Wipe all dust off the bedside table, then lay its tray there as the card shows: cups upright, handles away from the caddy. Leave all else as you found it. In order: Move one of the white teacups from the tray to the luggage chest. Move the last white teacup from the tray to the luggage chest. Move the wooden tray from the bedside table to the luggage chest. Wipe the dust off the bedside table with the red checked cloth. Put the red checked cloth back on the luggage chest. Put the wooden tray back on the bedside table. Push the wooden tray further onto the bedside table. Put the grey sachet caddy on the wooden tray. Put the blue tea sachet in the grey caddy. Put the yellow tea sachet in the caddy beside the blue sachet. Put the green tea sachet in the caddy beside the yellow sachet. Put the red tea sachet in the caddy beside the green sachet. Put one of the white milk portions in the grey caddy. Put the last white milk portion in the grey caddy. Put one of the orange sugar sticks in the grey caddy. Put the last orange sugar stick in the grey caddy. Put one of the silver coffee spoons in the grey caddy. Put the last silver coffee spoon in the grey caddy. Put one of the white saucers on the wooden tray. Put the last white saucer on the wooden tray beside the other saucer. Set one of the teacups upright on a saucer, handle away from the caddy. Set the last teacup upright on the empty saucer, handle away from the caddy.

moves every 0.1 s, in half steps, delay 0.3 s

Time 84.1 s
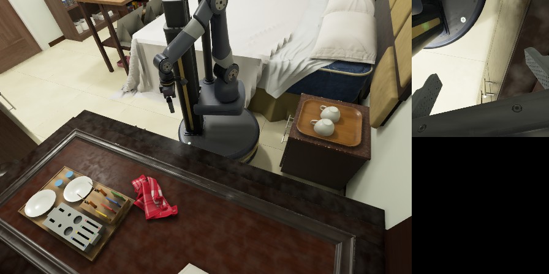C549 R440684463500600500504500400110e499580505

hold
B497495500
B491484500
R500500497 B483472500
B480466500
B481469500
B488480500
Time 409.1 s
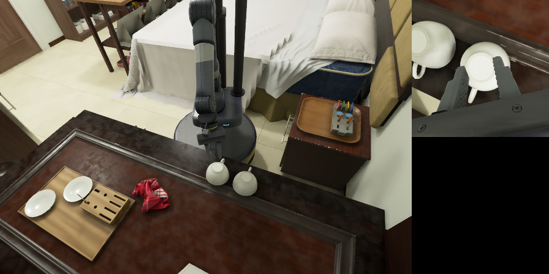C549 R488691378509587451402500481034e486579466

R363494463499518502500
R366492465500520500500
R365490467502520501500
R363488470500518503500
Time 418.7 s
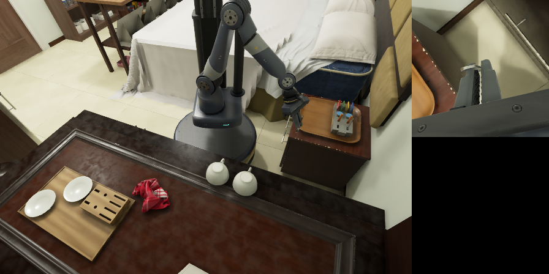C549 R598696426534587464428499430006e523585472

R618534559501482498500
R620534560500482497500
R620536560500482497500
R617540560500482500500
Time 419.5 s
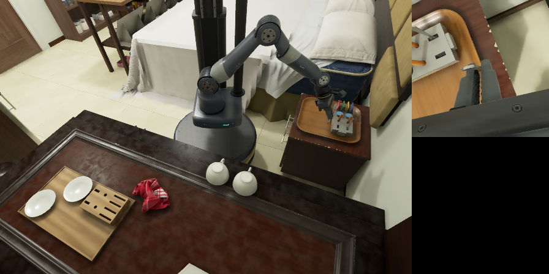C549 R644710450542587474448499415006e552604476

R562550531500490497500
R535546516
R514538505
R503522500
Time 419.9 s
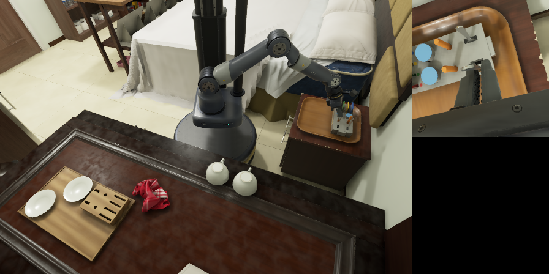C549 R664720462545587479458500409006e566621480

hold
hold
hold
hold
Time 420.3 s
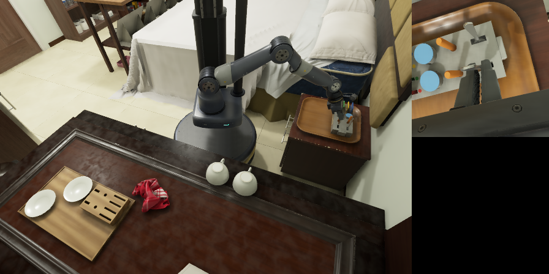C549 R667727463546587479459500409006e570629481

hold
R497498498
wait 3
R504510498503500500500
R508518496504500501500
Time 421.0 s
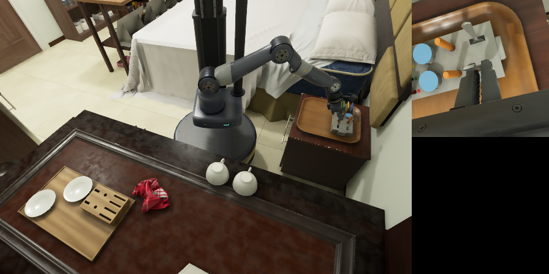C549 R667727463546587480459500409006e570629481

R505516496504500501500
R501506498
R498508499
R500512500
R500512500
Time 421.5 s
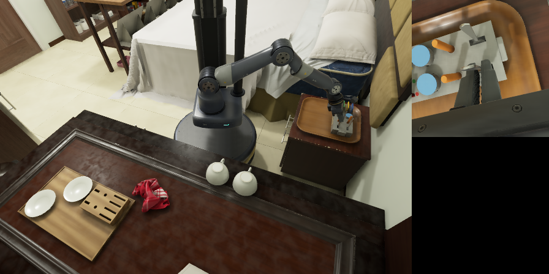C549 R668730462545587482459502409006e571632480

R499510502
R497506500
hold
hold
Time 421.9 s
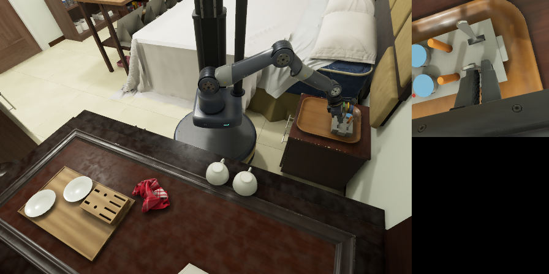C549 R668732462545587482459502409006e572633480

hold
R500508500
R501518498
R498522499500502500500
R498518499
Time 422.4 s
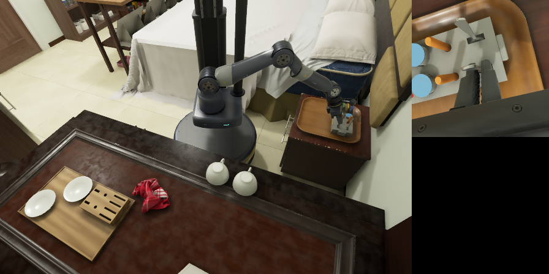C549 R668733462545587482459502409006e572634480

R500512500
R500508500500500500516
hold
R500502500
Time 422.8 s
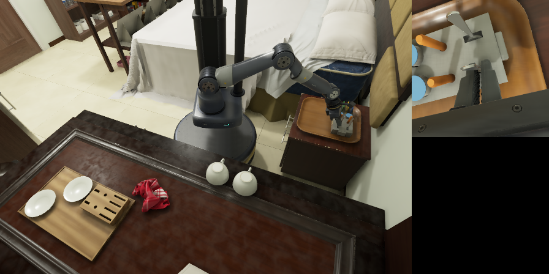C549 R668738462545587481458502409006e573637480

hold
hold
hold
hold
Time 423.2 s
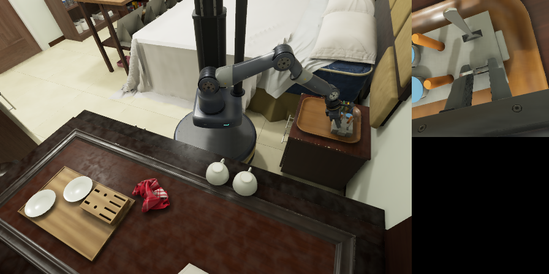C549 R668739462545587481458502409022e574638480

hold
R500482500
R500464500
R497448500
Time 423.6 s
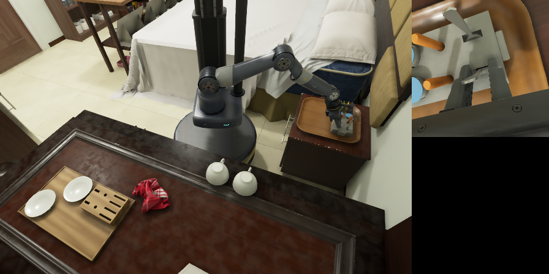C549 R668739462545587481458502409022e574638480

R496440499
R498432499
R500430497
R500424497
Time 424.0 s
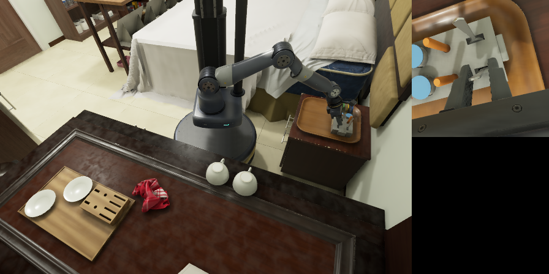C549 R668733462545587481458502409022e572634480

R498418499
R500418500
R500424500
R500440500
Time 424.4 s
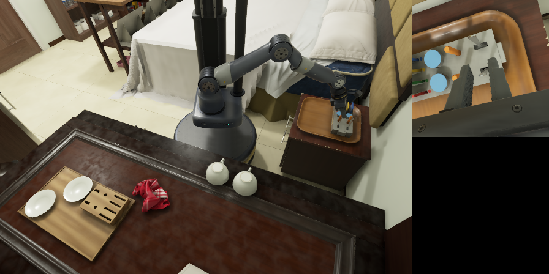C549 R668715462545587481458502409022e567623480

R498458499
R497478500
hold
hold
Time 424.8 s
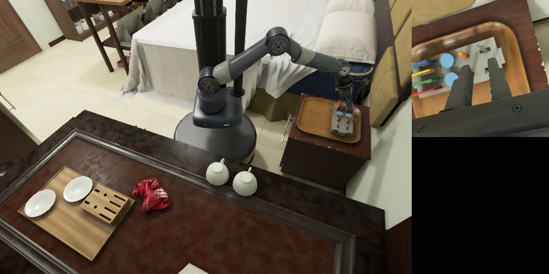C549 R668702462545587481458503409022e564618481

hold
hold
B500499500
B497493500
B492482500
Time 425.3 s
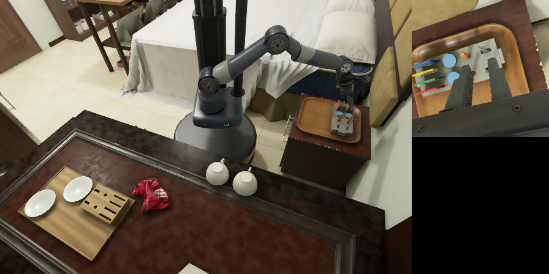C549 R668699462545587481458502409022e563617481

B486469500
B482458500
B479450500
B477445501
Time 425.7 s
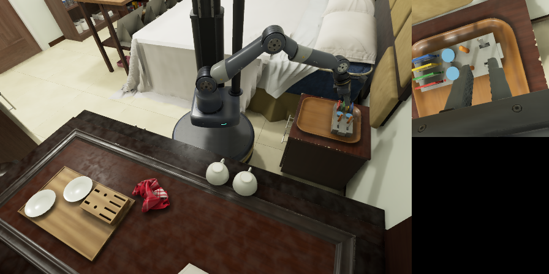C549 R663700465545587482458502409022e560617482

B476444501
B477446500
B480452500
B484461500
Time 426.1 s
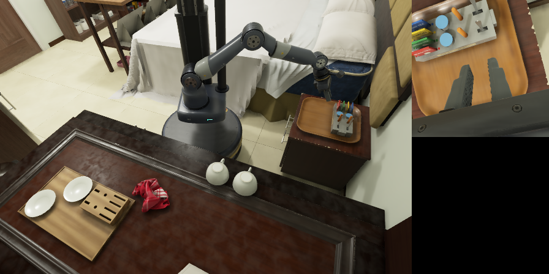C549 R642699476545587482458502409022e540617493

B488472500
B493485500
hold
hold
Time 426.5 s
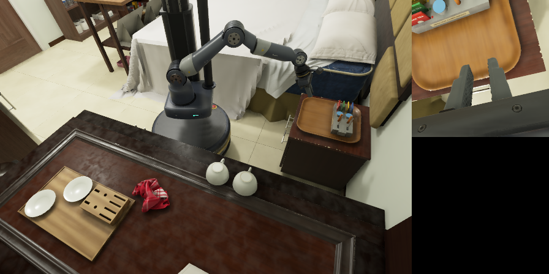C549 R623699486545587481458502409022e520617503

hold
hold
R480498493499502502500
R459500484498504503500
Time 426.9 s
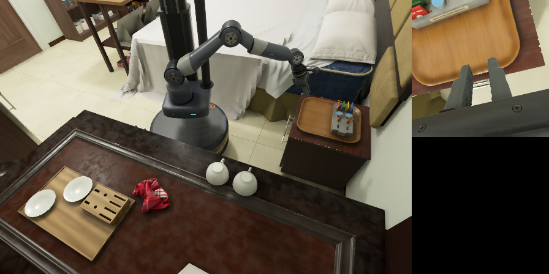C549 R621700487545587482458502409022e516617505

R438498473496506505500
R418498463495508506500
R398498456492510507500
R384498451493512510500
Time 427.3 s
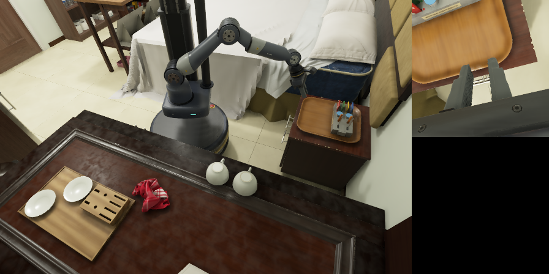C549 R616700484543588480456501410022e514614505

R374498448492512511500
R368498446490512513500
R370498447492512514500
R366498445493514512500
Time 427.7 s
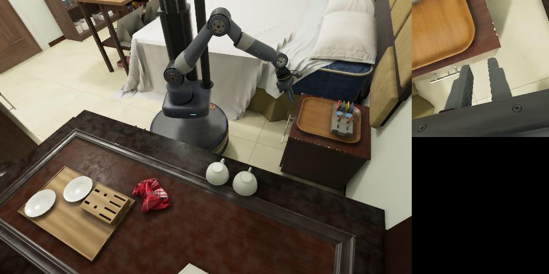C549 R593699474537589472450493414022e504602503

R368498446493514512500
R368496446492512514500
R368494446492512514500
R365492447493514512500
